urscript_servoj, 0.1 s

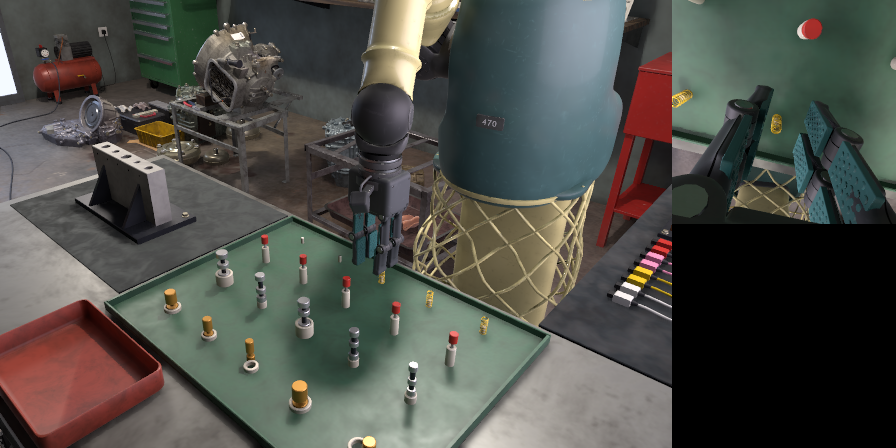R joints 146 -13 15 111 4 -33 26, 663 -13 63, 0 -1 -100, -16 -99 1, 30. Torso joints 582. Camera 1322 344 522, -74 -48 -48, -55 84 0
servoj([2.5521, -0.2304, 0.2561, 1.9351, 0.0648, -0.5831, 0.4497])
rq_move(186)
set_torso([0.582])

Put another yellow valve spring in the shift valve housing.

servoj([2.5487, -0.2288, 0.2577, 1.9369, 0.0658, -0.5760, 0.4489])
